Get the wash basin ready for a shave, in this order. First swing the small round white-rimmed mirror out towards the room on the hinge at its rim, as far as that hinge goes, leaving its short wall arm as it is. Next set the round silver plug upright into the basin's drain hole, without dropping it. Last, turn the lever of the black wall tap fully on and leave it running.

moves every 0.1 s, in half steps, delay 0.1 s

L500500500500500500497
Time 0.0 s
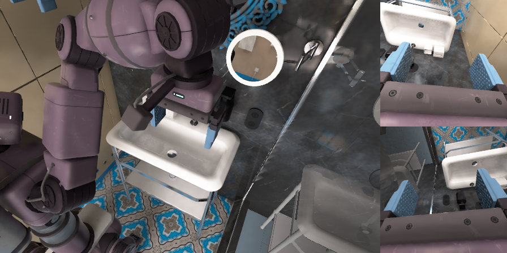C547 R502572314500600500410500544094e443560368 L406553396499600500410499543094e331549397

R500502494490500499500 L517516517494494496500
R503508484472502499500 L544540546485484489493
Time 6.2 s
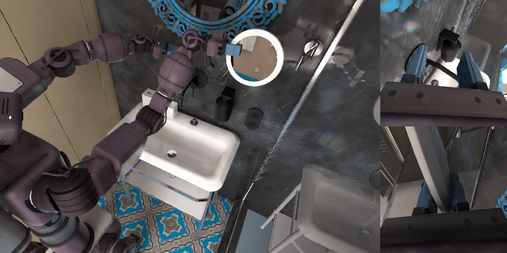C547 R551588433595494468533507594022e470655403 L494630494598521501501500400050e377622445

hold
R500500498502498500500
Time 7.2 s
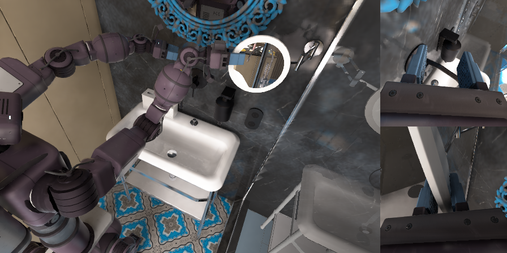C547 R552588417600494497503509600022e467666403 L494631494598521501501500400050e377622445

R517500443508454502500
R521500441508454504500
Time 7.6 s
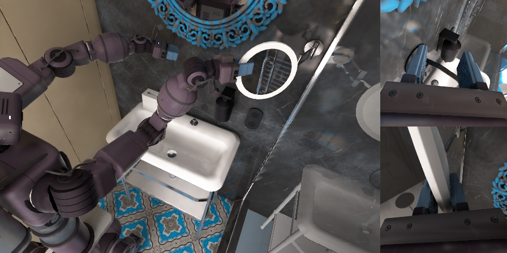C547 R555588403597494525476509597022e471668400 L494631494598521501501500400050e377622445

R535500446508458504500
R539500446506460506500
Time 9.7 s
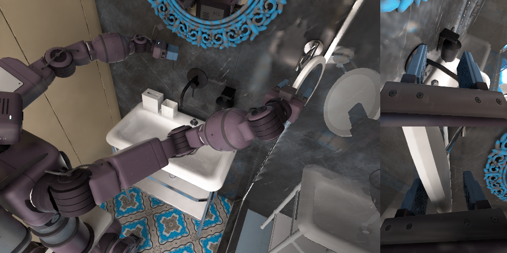C547 R584588377566493575426509567060e504654377 L494631494598521501501500400050e377622445

hold
hold
R475502473
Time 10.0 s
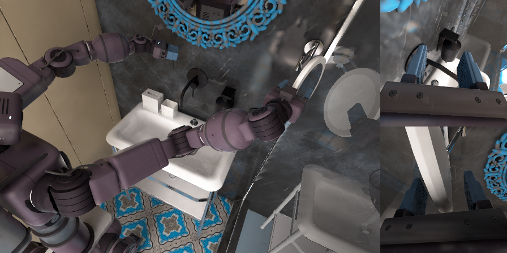C547 R584588376566493575426509567060e504653377 L494631494598521501501500400050e377622445

R451504445e500512498
R432508430500502498500e498514500
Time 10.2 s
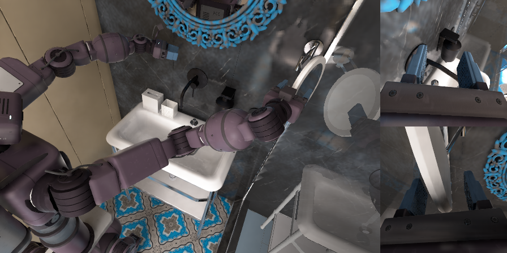C547 R582588375566493574426509567060e504654377 L494631495598521501501500400050e377622445

R423514442498504492500e492524504
R421526486495508478500e471558520
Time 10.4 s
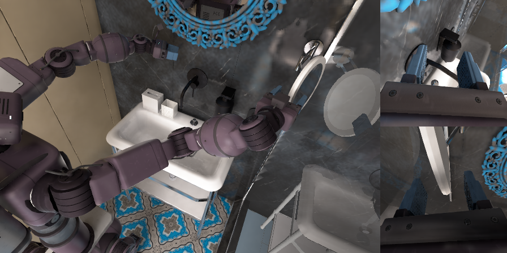C547 R575589367567493574427509567060e504656377 L494631494598521501501500400050e377622445

R426538532494514464500e444592533
R445546563492518454500e428614530
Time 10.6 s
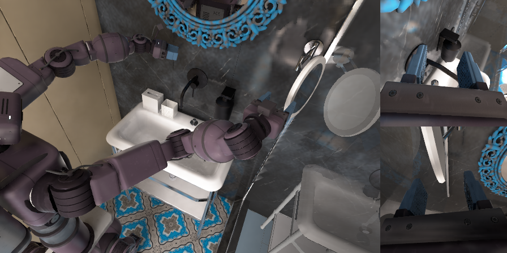C547 R566591364568489572429515569060e501661379 L494630494598521501501500400050e377622445

R464548570491520449500e425618516 L500498502
R482550569491520449500e428616502
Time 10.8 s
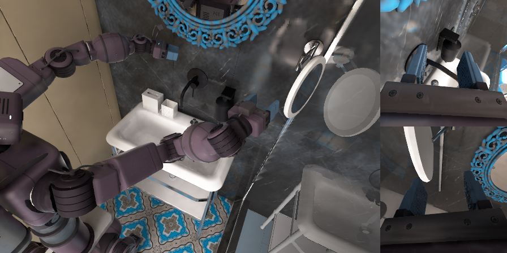C547 R560596371570480568438528573060e494673382 L494631495598521501501500400050e377622445

R490548570491518447500e435606489
R490546572487518447500e445596475
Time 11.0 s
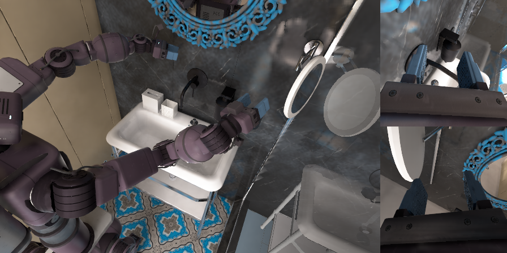C547 R558601378571469564450542576060e487685383 L494630494598521500500500400050e377622445

R486542569485518447500e458588462
R482538567483516449500e473578450
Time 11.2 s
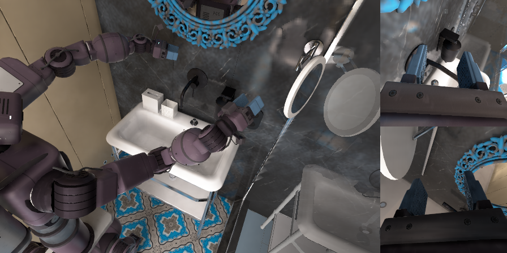C547 R557606386568459561464554576060e481695381 L494631495598521501501500400050e377622445

R478534567481514451500e487568441
R474532569479514451500e499560434
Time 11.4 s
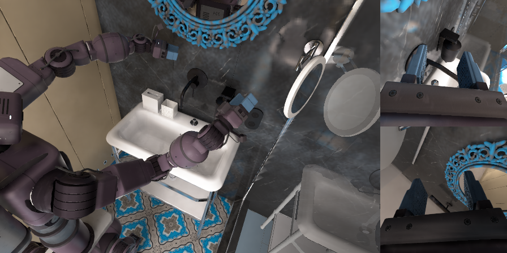C547 R555610393563451560479564574060e477703376 L494630494598521501501500400050e377622445

R472534569477512451500e514552425 L500502500
R472534571477512451500e529542413
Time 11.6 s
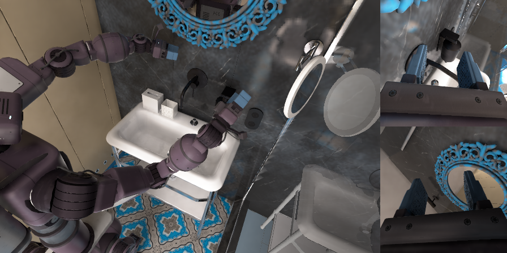C547 R553613400557445561495572569060e477710369 L494630494598521501501500400050e377622445

R472536573475510451500e543528406
R470538577473508450500e557512403
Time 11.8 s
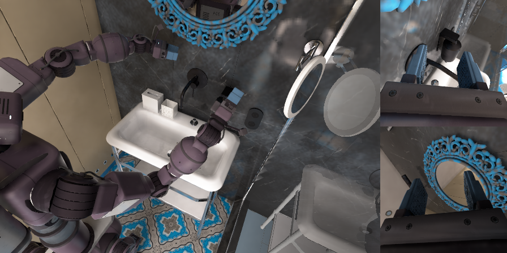C547 R550616408550441564512577562060e479714361 L494631495598521501501500400050e377622445

R468540580470506452500e569494402
R468542582468504454500e579472404
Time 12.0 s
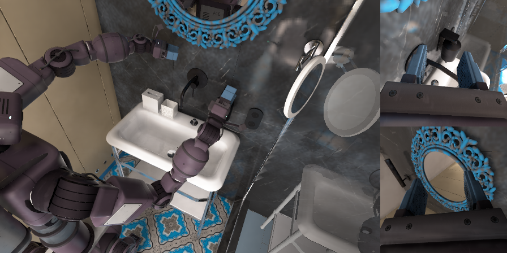C547 R547620416541439568528580554060e485716351 L494631494598521501501500400050e377622445

R468542582468502454500e587450410
R468544582466500454500e592428421
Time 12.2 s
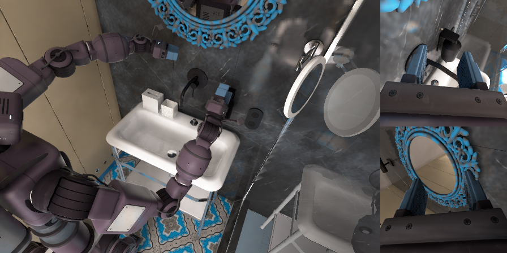C547 R543625425533441574542579544060e492714341 L494631495598521501501500400050e377622445

R468546582466498454500e592408433
R468548580464496454500e589388447
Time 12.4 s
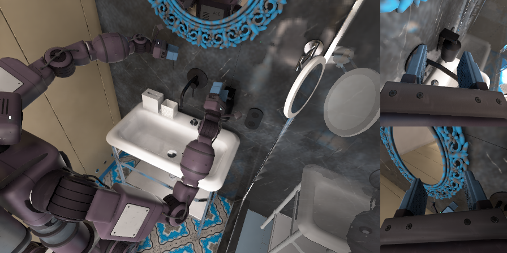C547 R540630434524446581556576534060e501707333 L494631494598521501501500400050e377622445

R470548579464494456500
R472548575464494456500
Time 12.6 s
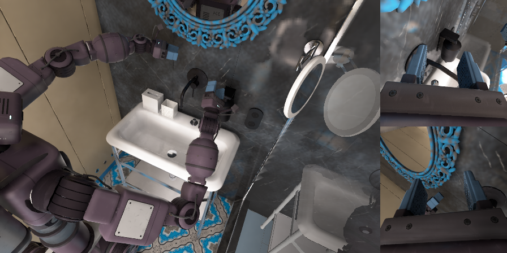C547 R536635442514453587567569526060e510696327 L494631494598521501501500400050e377622445

R474550571462492458500
R477548563464492460500e541368516
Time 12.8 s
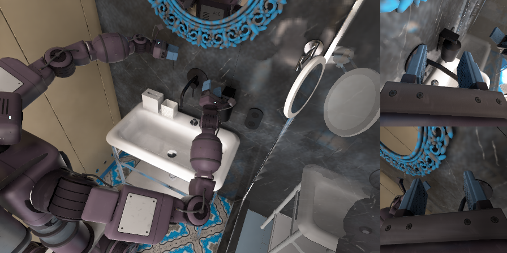C547 R533641450506463593577561519060e518683326 L494631494598521501501500400050e377622445

R481542555466492464500e527378527
R483540549468490466500e514388531
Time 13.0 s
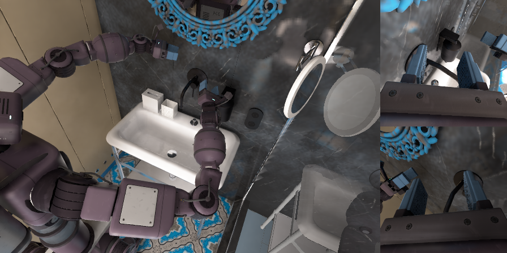C547 R531647457499475597585551514060e522669327 L494631494598521501501500400050e377622445

R488534541470490468500e508390538
R488536535470490468500e500398538
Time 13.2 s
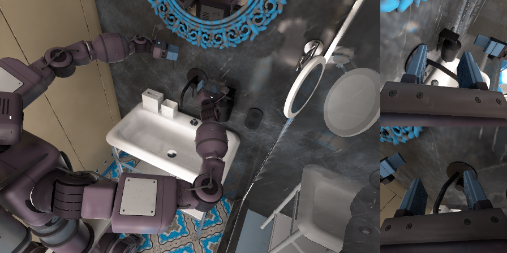C547 R529651463493487599590542512060e524658331 L494631494598521501501500400050e377622445

R490534534470490470500e494404544
R492534530470488470500e487410547
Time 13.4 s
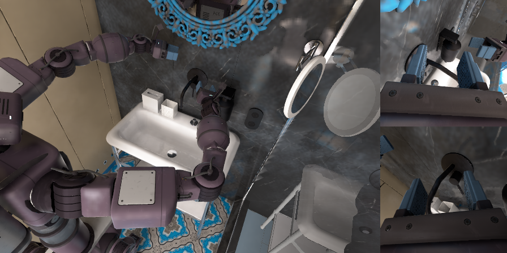C547 R528655466488498599594533512060e524648335 L494631494598521501501500400050e377622445

R493538528468486468500e481416553
R494542530464486466500e473420559
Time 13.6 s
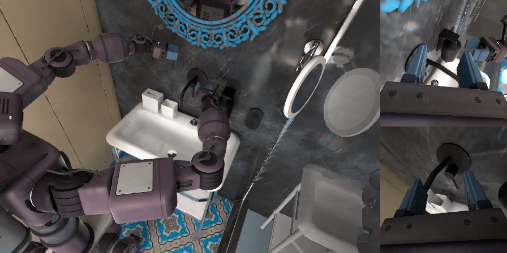C547 R527659470485510598596524513060e523639340 L494631494598521501501500400050e377622445

R494544530462486466500e466426568
R497540526466486468500
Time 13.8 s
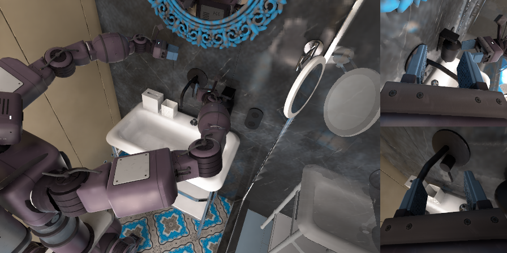C547 R527663473481525595598514516060e520631346 L494631494598521501501500400050e377622445

R497530518473490475500
R500516508
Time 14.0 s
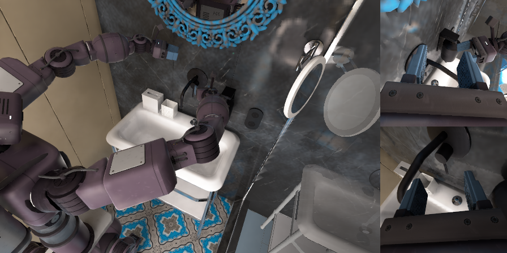C547 R526668475480539590598504520060e517624353 L494631494598521501501500400050e377622445

hold
hold
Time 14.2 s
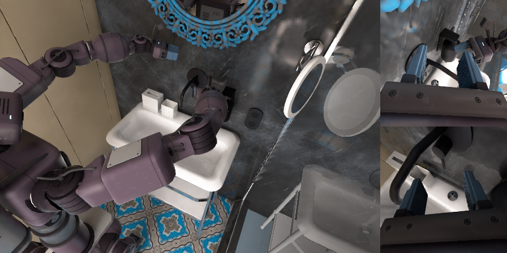C547 R526669476481545587598500521060e515621356 L494631495598521501501500400050e377622445

hold
R500502500 L500504502
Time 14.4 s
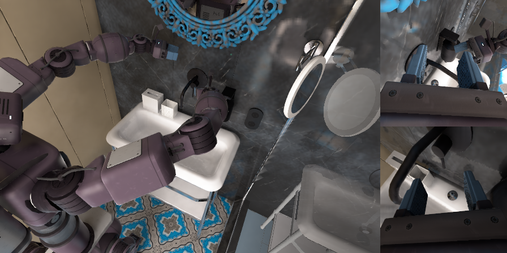C547 R527670476481545587598500521060e515622356 L494631494598521501501500400050e377622445

R500512500e504516498 L502512502e500512504
R500524500e510532497 L502524502498500500500e493524514
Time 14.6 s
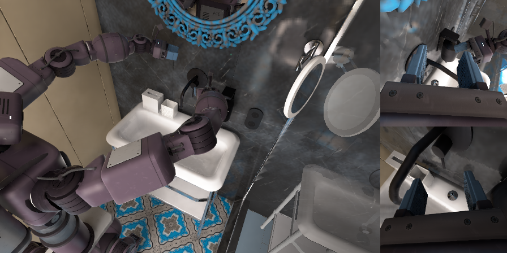C547 R526670476481545587598500521060e515622356 L494631495598521501501500400050e377622445

R502538502498500500500e514544497 L502538504e487534523
R502544504e516550497 L502544506e482540529
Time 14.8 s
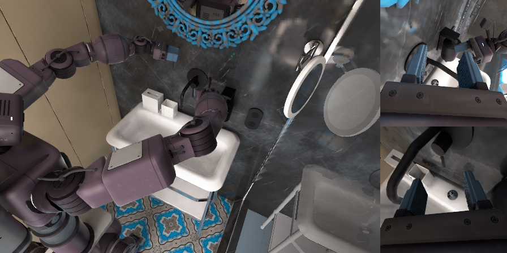C547 R526672476481545587598500521060e516625356 L494633494598521501501500400050e377625446

R500554502498500502500e518556499 L502554502e482548535
R502560500e520558499 L502558502498500502500e482550537
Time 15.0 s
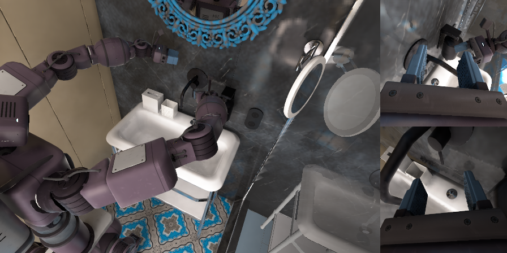C547 R527676477481546587598500521060e517630356 L494637495598521501501499400050e375629449

R502554502e520550499 L504554504e484544535
R500546502e520544499 L502544504e484538537
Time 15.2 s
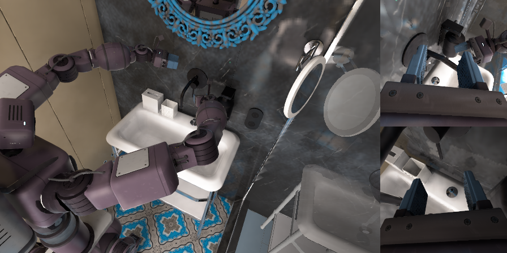C547 R527684477481547586598501521060e519636356 L494645495598522500501499400050e373634453

R498544502e520546499 L500546502e482538539
R500546502498500500500e520544501 L500546502e482538539
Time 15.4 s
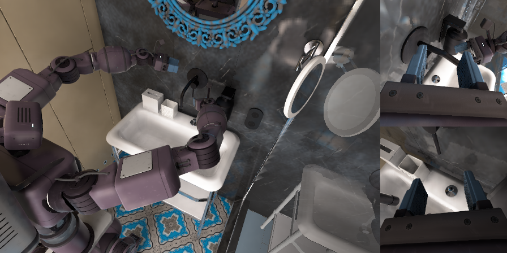C547 R527689477481546586598501521060e521641356 L495650496598522501501498400050e372639457

R502546502e520542501 L502548502e486538539
R502544500e520540501 L502542500498500500500e486532537
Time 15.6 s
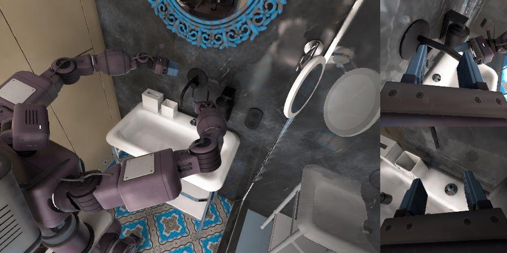C547 R527693477481547586598501521060e524646356 L495654496598522501501498400050e370643461

R500546500500498502500e520542501 L500544500e488534537
R500544500e520540501 L502542502e490532538
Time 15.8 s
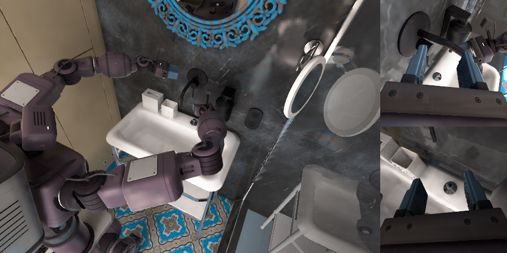C547 R527699477481547586598501521060e526650356 L495660496598522501501498400050e368647465

R500546502e520540501 L502546502e490532538
R500542502e520538501 L502542500e490528538
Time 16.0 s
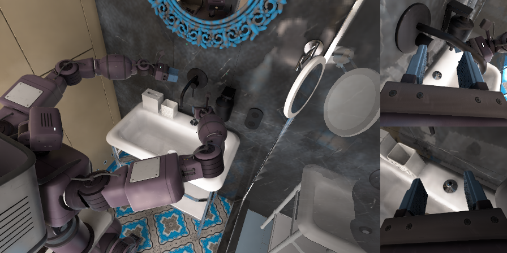C547 R527704477480547586598502522060e528654356 L495665496598522500501497400050e367650469

R500540500500500500500e520538499 L500540500e490528538
R500540498e520540499 L500540498e492526536
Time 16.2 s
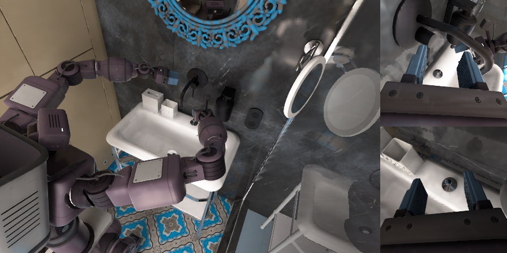C547 R527709477480547586598502522060e530659356 L495670497598522501501497400050e366653473

R500538500e518538499 L500538498e494522534
R500538500e518538499 L500538498e494522532
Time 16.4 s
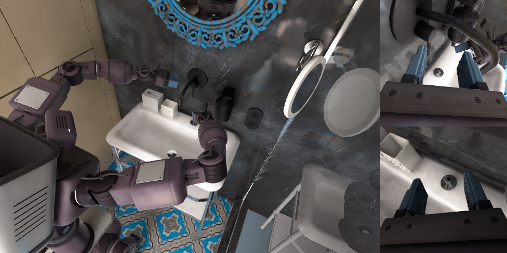C547 R527713477480547586598502521060e532663356 L495674496598522500501497400050e365656477

R500536500e516538499 L498536500e494520530
R500534498e516538497 L500534498e497518528
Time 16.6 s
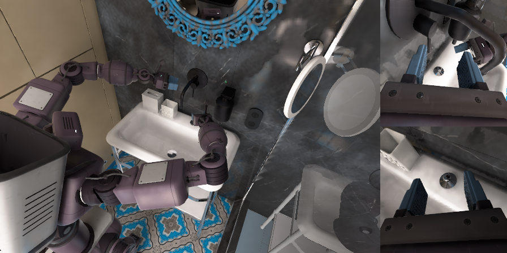C547 R527717477480547586598502521060e534667356 L495678496598522501501497400050e365658481

R498534498e516542495 L500534496e499516526
R498534498502500498500e516544495 L498534496502502500500e497516524
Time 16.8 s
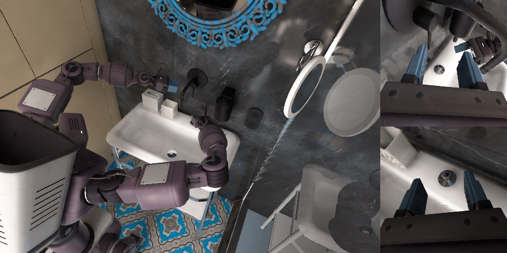C547 R527721477480547586598502521060e536670356 L495682496598522501501497400050e364660484

R498528500e514544493 L498528496e497512520
R498522498e513546491 L498520494502500498500e497506516
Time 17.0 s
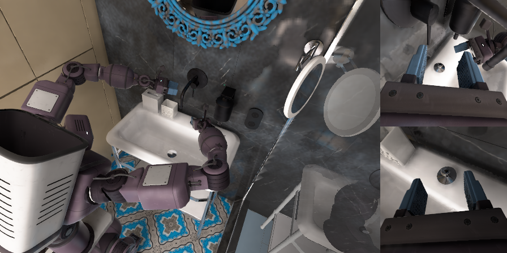C547 R527725477481547586598501521060e537675355 L495686496598522500501498400050e364662486

R498514496502500500500e513550487 L498512492502500498500e499502512
R500506498e509540488 L498504496e496498506
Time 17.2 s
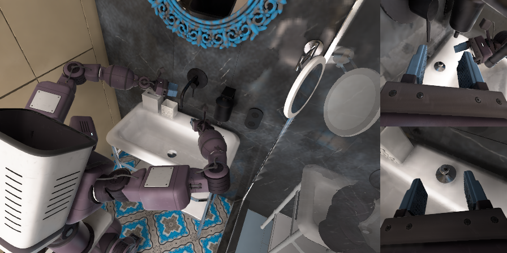C547 R527727477481547586598501521060e539680354 L494688495598521500501499400050e364663488

R498494500502498500500e503520490 L498494496502500500500
R496490498e498502496 L498488494
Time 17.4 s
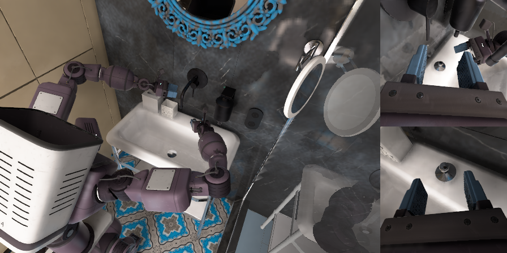C547 R527729477481546587598501521060e540685353 L494690495598521500501499400050e364663489

R498498498502500500500
hold
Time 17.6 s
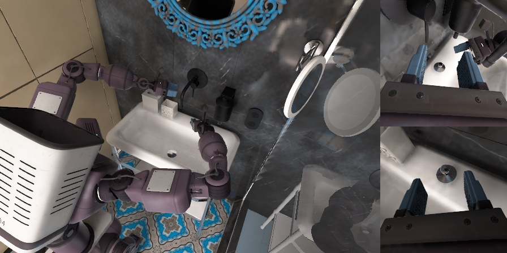C547 R526726476480545587598500522060e540685352 L494686494598521501501500400050e363661488

R500512504498500500500
R498506506500500500492
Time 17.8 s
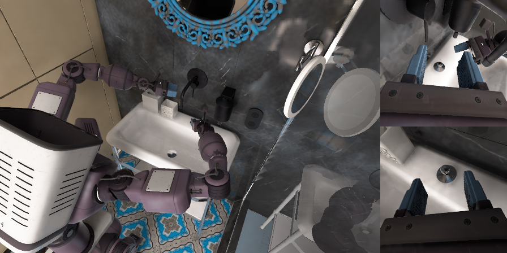C547 R526726476481545587598500522060e540685352 L494687494598521501501500400050e364662488

R493520526
R487544551500500500484
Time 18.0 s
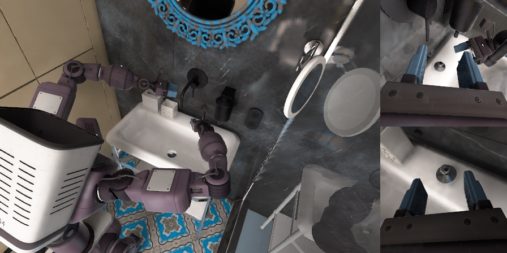C547 R526727477481545587598500522060e540685353 L494688495598521501501500400050e363662488

R485556565498500500500 L502510504500500500500
R485546561500500500488
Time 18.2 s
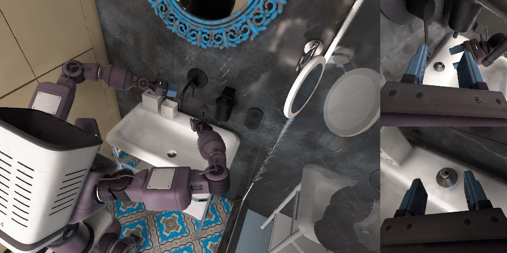C547 R525729480481545587598500522060e540686359 L494687494598521501501500400050e363662488

R487530547
R492522534
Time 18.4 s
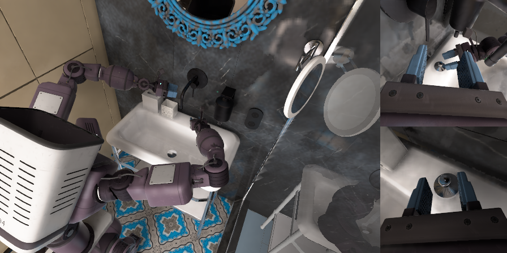C547 R523736489480545587598500522042e540687367 L494688495598521501501500400050e364662488

R499514520
hold
